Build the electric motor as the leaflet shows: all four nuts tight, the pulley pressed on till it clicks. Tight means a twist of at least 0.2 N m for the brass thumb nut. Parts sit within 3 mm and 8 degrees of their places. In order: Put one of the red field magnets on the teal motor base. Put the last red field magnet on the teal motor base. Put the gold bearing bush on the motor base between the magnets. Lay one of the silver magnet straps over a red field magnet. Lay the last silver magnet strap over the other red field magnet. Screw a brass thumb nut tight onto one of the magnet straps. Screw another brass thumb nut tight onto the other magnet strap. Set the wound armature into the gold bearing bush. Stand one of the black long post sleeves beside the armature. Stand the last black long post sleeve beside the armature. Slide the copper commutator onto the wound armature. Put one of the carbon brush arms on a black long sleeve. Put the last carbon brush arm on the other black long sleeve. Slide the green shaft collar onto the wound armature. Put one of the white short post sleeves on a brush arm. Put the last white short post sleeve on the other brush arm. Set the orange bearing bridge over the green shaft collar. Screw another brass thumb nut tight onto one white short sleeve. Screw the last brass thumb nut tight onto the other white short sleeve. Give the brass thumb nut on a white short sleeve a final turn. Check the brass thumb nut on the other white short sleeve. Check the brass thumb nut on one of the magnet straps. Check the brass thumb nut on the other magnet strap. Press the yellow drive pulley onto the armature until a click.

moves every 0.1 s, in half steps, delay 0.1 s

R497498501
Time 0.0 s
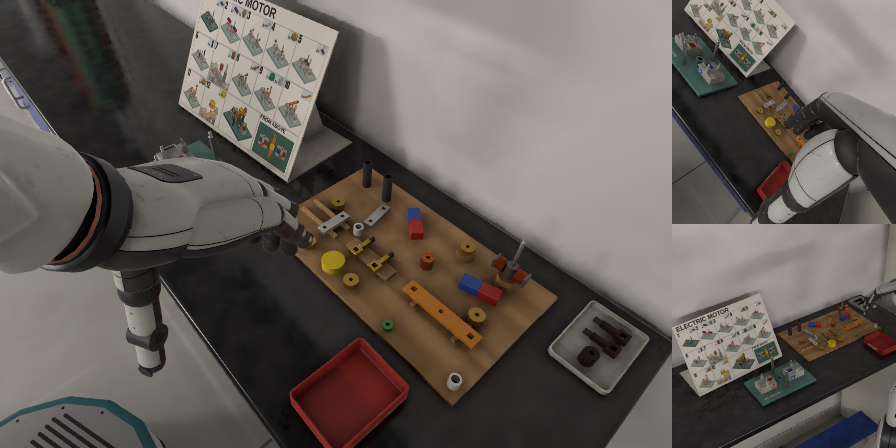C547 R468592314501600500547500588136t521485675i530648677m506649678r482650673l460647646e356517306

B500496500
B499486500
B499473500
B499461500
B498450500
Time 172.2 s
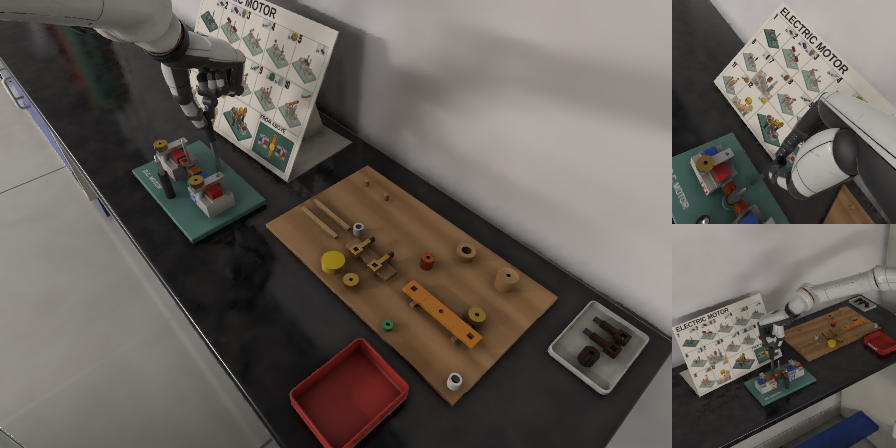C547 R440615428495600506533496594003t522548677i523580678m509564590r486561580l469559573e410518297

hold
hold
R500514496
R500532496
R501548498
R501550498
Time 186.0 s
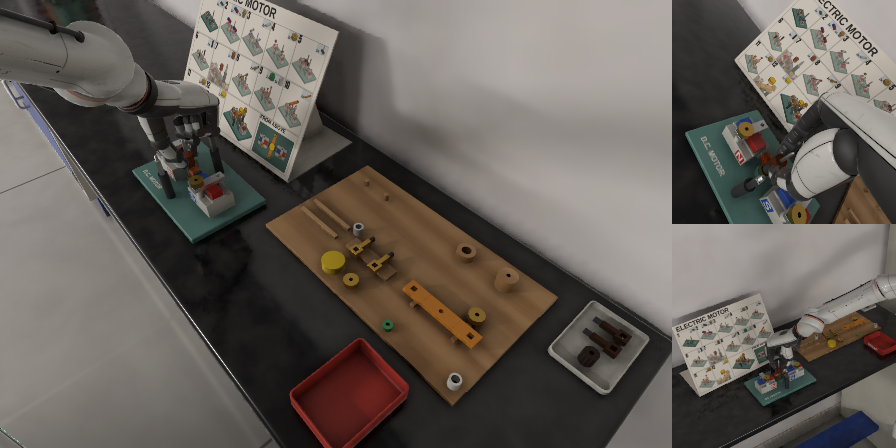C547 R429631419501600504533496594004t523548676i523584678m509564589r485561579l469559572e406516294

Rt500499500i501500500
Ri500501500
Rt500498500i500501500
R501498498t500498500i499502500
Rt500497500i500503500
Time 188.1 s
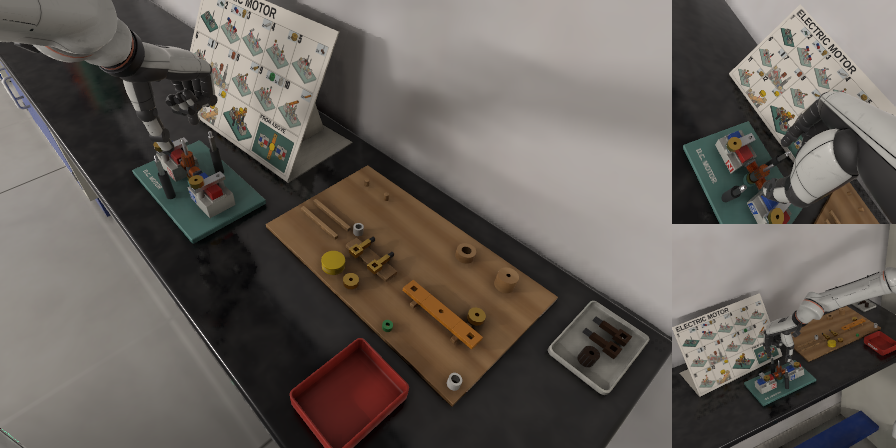C547 R429616419501600504533496594051t521518680i520620682m509562605r486557594l470556584e405514288

Rt500474495i501521495
hold
hold
hold
hold
R519498486500508500500t500510501i500497500
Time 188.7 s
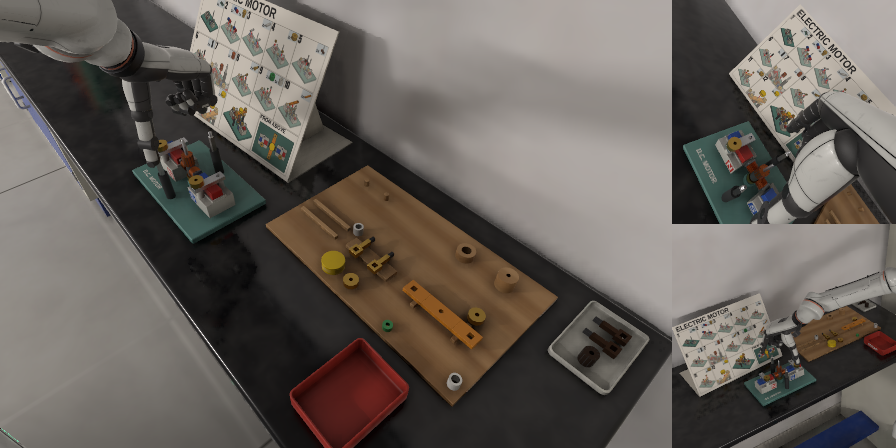C547 R429616419501600504533496594097t521485675i522643678m509562605r486557594l470556584e405514288

R540500474503518499500t500516501i500492500
R565502458503532499500t500517501i500491500
R577504449501544498500t500514501i500493499
R583504448502554497500t500514500i500492499
R576502451503556495500t500514500i500490499
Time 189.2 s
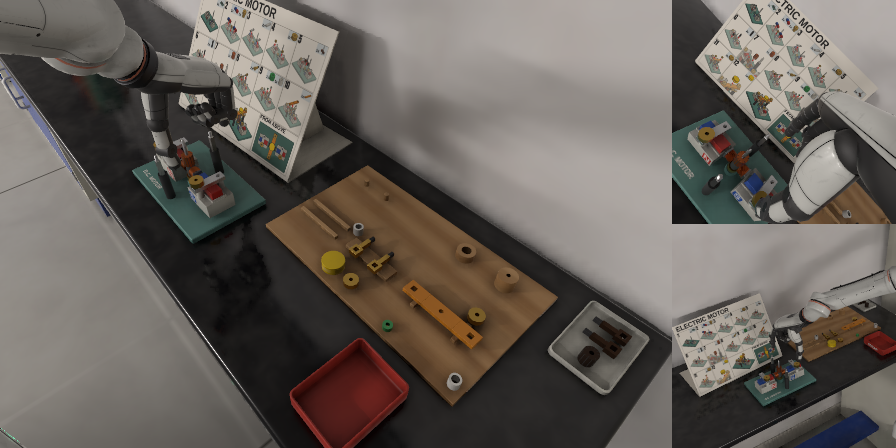C547 R441617411502600505553495585073t522503676i522632678m509562605r486557594l470556584e406513284

R571502455502556494500t500511500i500489500
R567502457500556496500t500509498i500488500
R565502461499558494500t500509491i500487494
R561504460499556494500t500510486i500488490
R559504464500556493500t500506488i501488481
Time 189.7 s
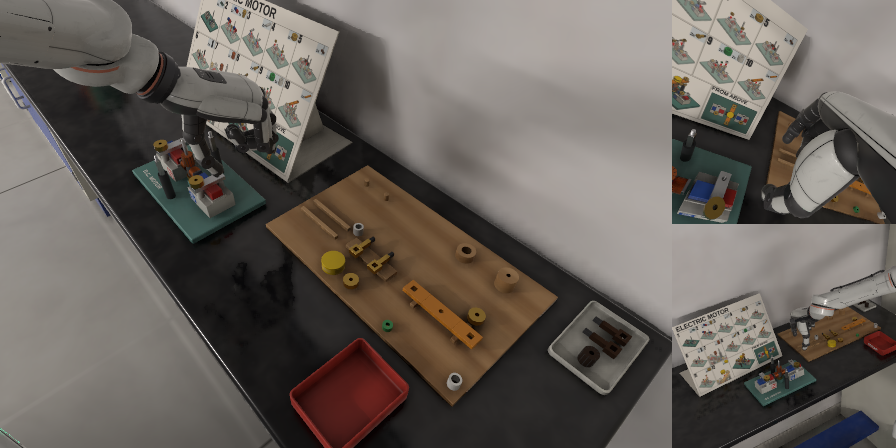C547 R461618399506600505589492546045t522522674i522614677m509562605r486557594l470556584e406513285

R560504462499556494500i502489484
R560504462499556494500t502506491i502490490
R561504460496558495500t502511492i501492497
R561504463496556495500t502511494i501496500
R564506463496558495500t499498501i500499499
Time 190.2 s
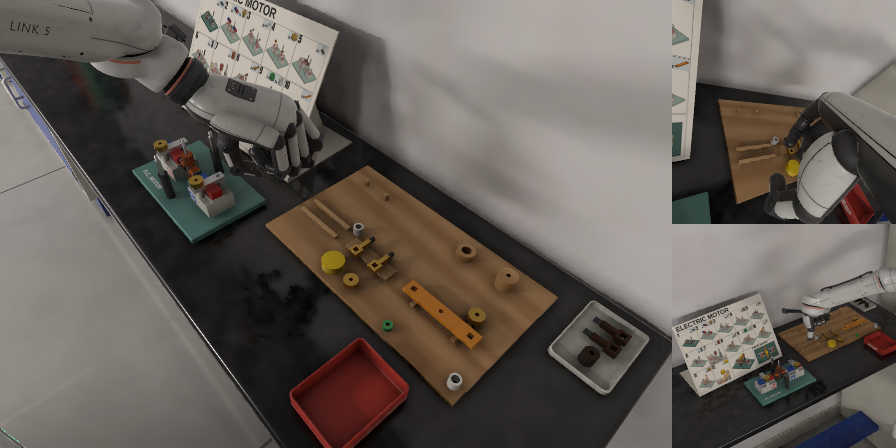C547 R478619389511599500599489495024t524533657i524596657m509562605r486557594l470556584e410517294

R567510457496558495500t500499500i501496498m500500497r500501498l500500498
R570514457498558496500t500497499i500499500m499500500r499500500l500500501
R574522455497556498500t500501498m500500501l500500501
R575532453497552498500t500502499m500500502r500500501
R563546460497546498500t500507499i500496499m500500499r500500499l500500499
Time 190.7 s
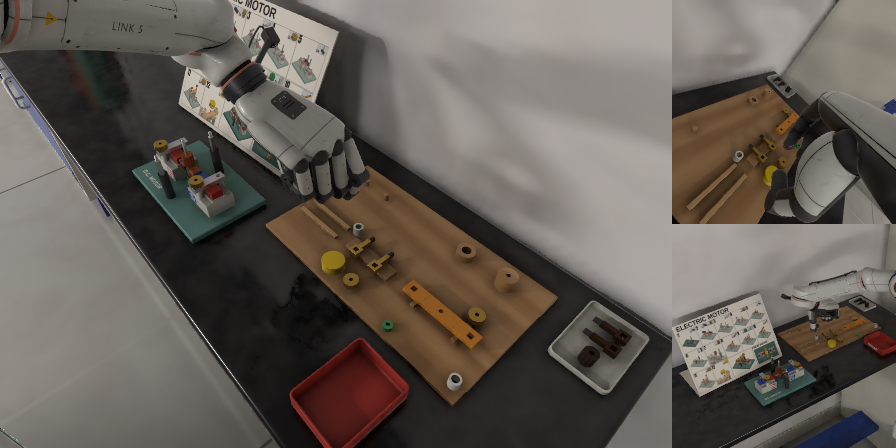C547 R496622378512599492582486445021t524535655i524593656m509562605r486557593l470556585e420526308

R549554467497536498500t501504500i500499500m500500501r501500500l501500500
R528554482497520498500t500503500i500498499m500501500
R510544492i500502500m500500501r500500501
R499522497i500501500
R499506497
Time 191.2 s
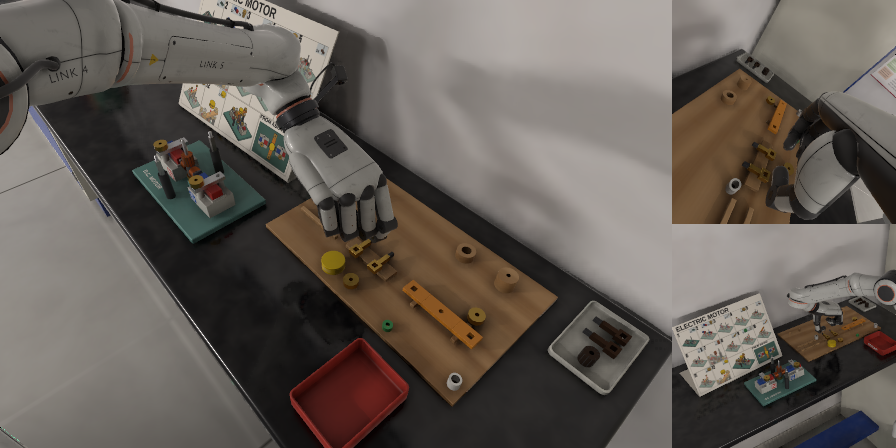C547 R507635371510599487564484425015t524540654i524592656m509562605r486557594l470556585e430537317

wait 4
R498498499
hold
R498498499
hold
hold
R499514497t501501500i500499500
R498530496t501504499i501496499m500500498r500501498l500500498
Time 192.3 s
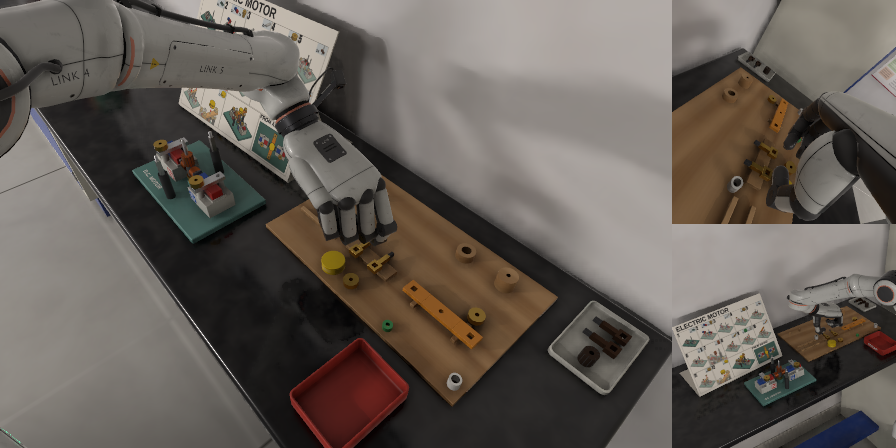C547 R507636371510599487565483426015t524541654i524593656m509561605r486557594l470556585e430537317

R498544496t500501500i500499500m500501500r500500499l500500499
R498546499t500504499i500496499m500500498r500500497l500500498
R498540499t500499501i500501501m500500501r500500501l500500501
R498528499m500500501
R499512497i500502501
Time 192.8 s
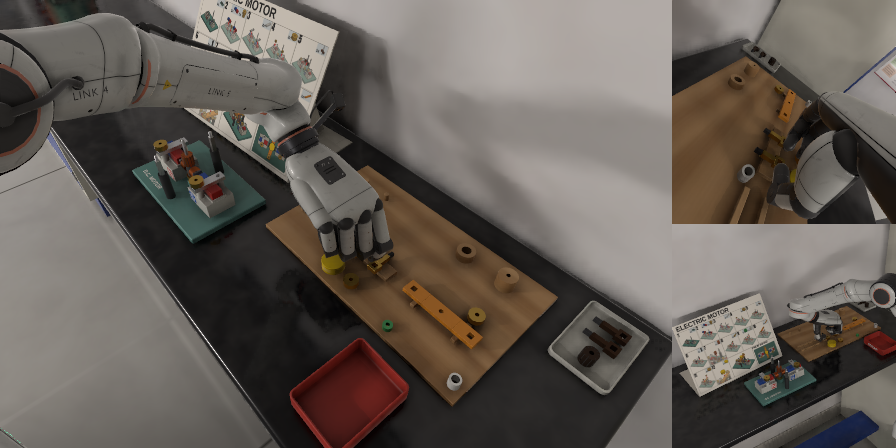C547 R507647371510599487565483426011t524544654i525590656m509562604r486557592l470556583e432541320

Rt500499500
hold
hold
Rt500505501i500495500
hold
Rt500504500i500494499
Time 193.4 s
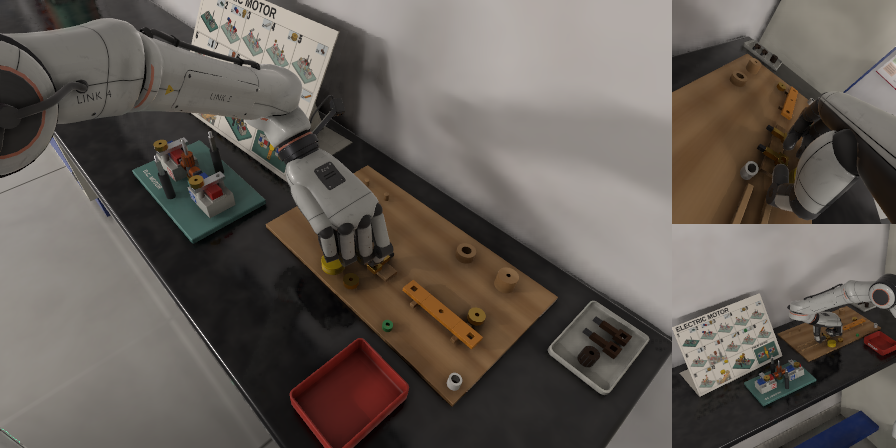C547 R507649371510599487565484426012t525543654i525591657m509562605r486557594l470556584e432541320

Rt500502500i501494500
Ri501495500
Rt500502500i501495500
Rt500498500i500499499
Rt500504498i500495497m500500498r500500498l501500499
Rt501509495i502490494m500499495r500500496l501500496
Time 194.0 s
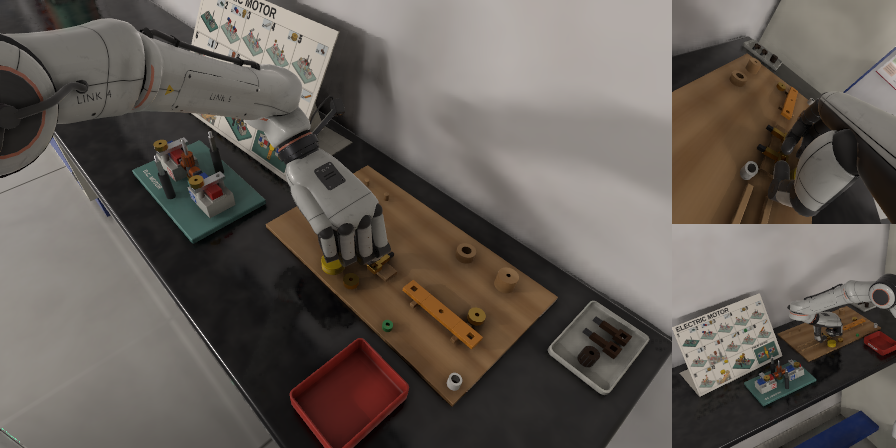C547 R507649371510599487565483426004t525548655i526583657m509562605r486557594l470556584e432541320

Rt501514494i502487493r500500496
Rm500500495r500500496l501501496
R498494499t501515494i502486494m500500495r500500496l501501496
R497478501t502515494r500500496
R492456502m500500496r500501496l500501497
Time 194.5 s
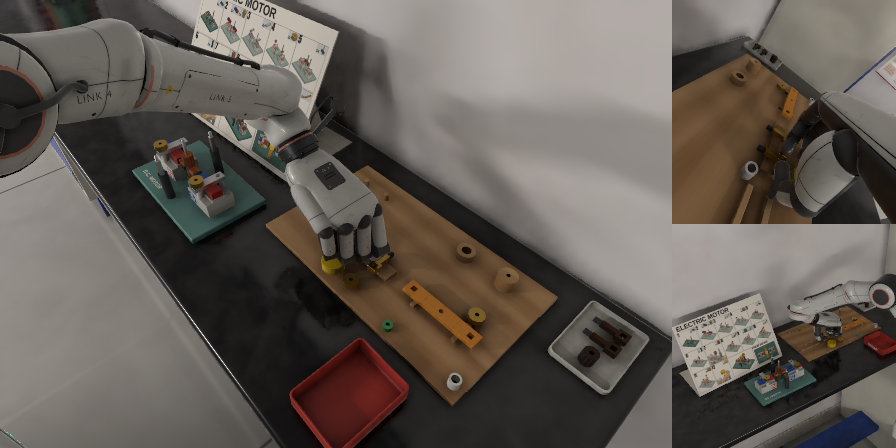C547 R507649371510599487565483426002t524548654i526582656m509561598r486557588l470557579e432541320

R470436510501500498500t502515493m500500496r500501496l500501497
R444428521
R416430535503500499500m500501496r499501496l500501497
R400440541503500499500
R387448547
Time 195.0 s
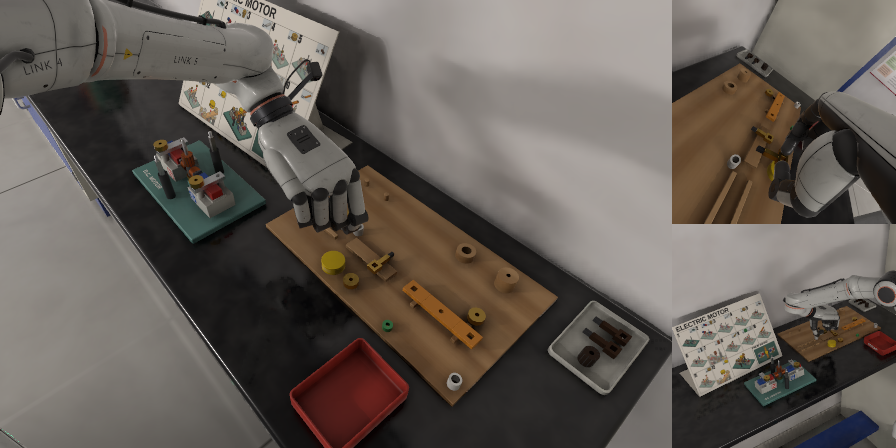C547 R496633376511599488565484425002t524548655i526582657m509562592r486558582l470558575e425535317

R382456548501500498500m500502498r500502499l500501499
R382462548503500499500
R382462548
R385462548502500501500r499502499
R385466548503500499500
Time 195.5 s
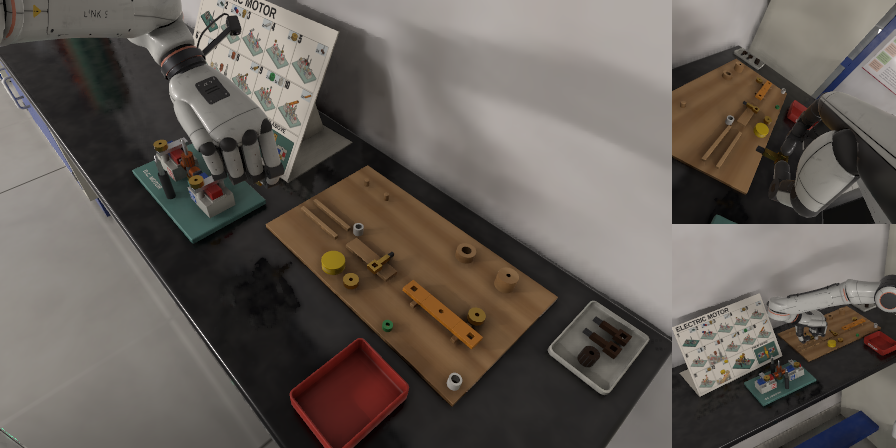C547 R465621389514599490565484425004t524548655i526582657m509564589r486560580l469560573e411533319

R382466548
R381468550502498501500
R386478549503498502500
R390492546504500500500
R410516538
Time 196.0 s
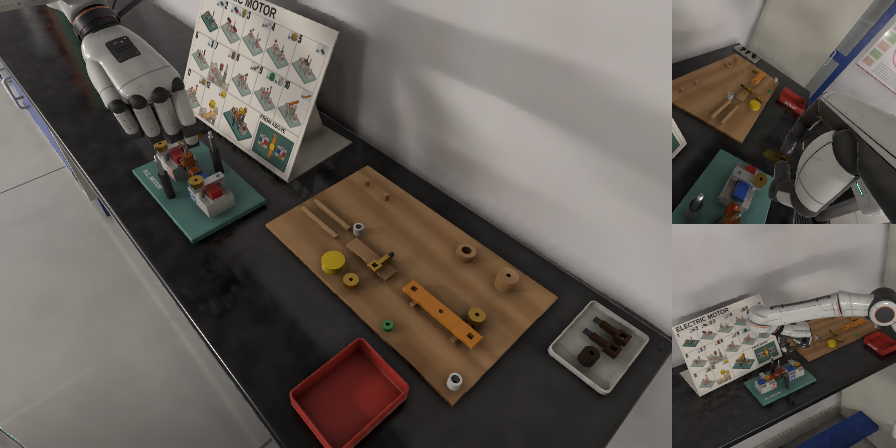C547 R433612403515599492565484426004t524548655i526582657m509564589r485561580l469560573e399539326

R436538526
R465546514
R488542504
R498526499
hold
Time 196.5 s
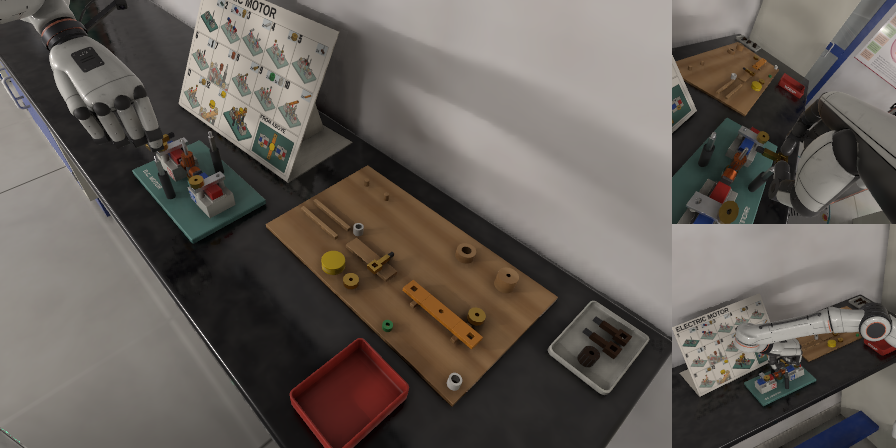C547 R418621409516599493565484425004t524548655i526582657m509564589r485561580l469560573e393548333

hold
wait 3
R502498497
hold
R502496497
hold
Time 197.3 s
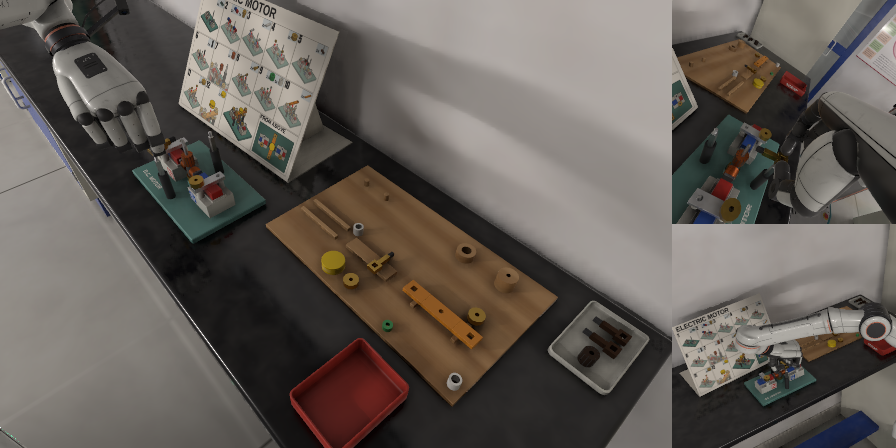C547 R418622409515599493565485425004t524548655i526582657m509564589r485561580l469560573e393548333

hold
hold
R500498496500504500500
R500498496496512502500
R500502496496514502500
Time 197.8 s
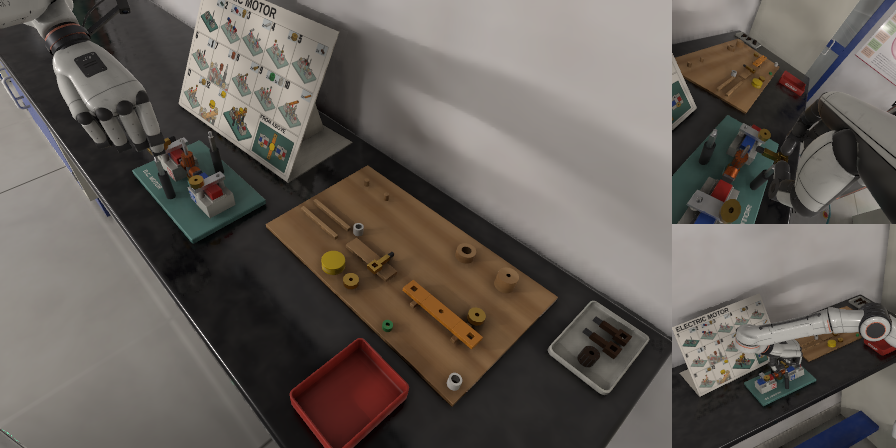C547 R418622409515599493563485424004t524548655i526582657m509564589r485561580l469560573e393548333

R501506498
R500508496
R500508496
R502508497
R502508497
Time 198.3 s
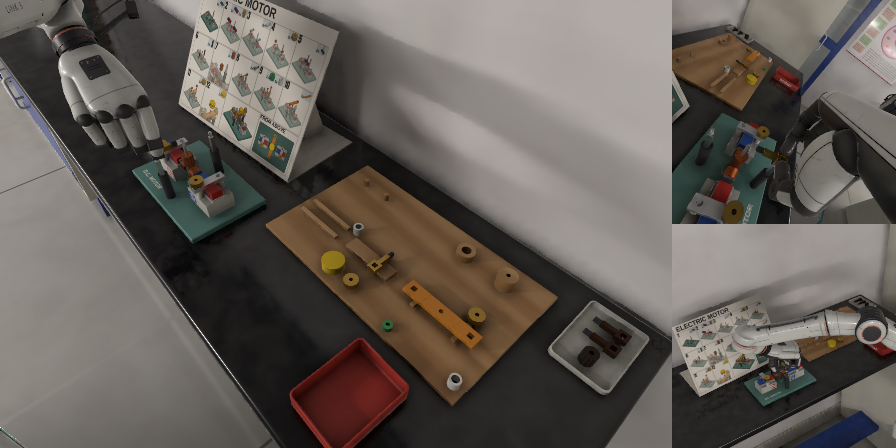C547 R418624409513599490559484421004t524548655i526582657m509564589r485561580l469560573e394552335

R502508497
R499508497
R499506497
R502504497t503515492i503487493
R502504497
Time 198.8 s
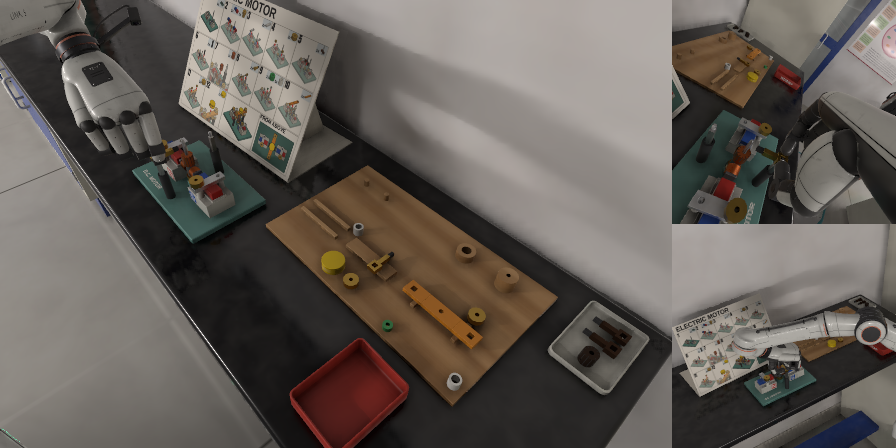C547 R418626409513599490559484421004t524548655i526582657m509564589r485561580l469560573e394552336

hold
R501504498499500502500
R501508498498500503500
R502508497497500505500
R502508497497500505500
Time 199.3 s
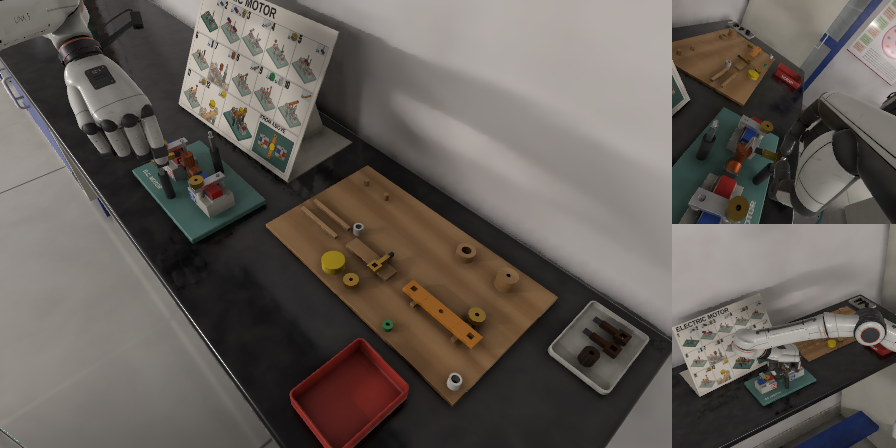C547 R418628409512599489560484421003t525549654i527582657m509564589r485561580l469560573e394553336

R502510497496500502500
R501496498500500500500
hold
hold
R502496497
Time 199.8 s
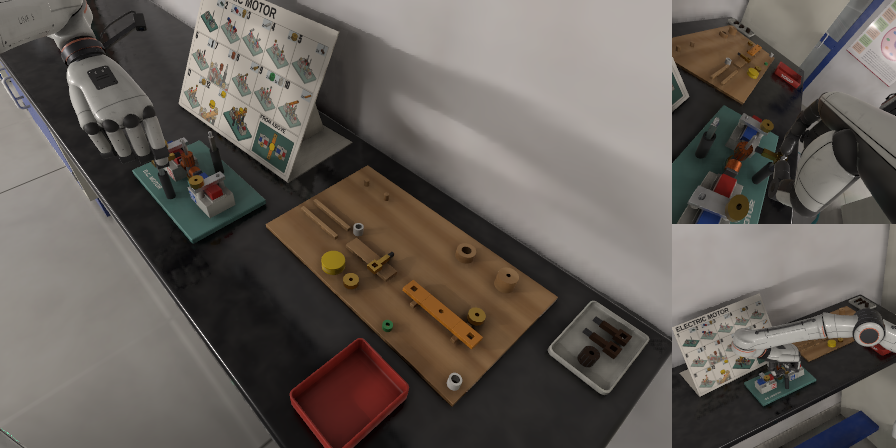C547 R418628409511599488560484421003t525549654i527582657m509564589r485561580l469560573e394554337

hold
hold
R502494497499500502500
R502490497
R502490497
R502490497
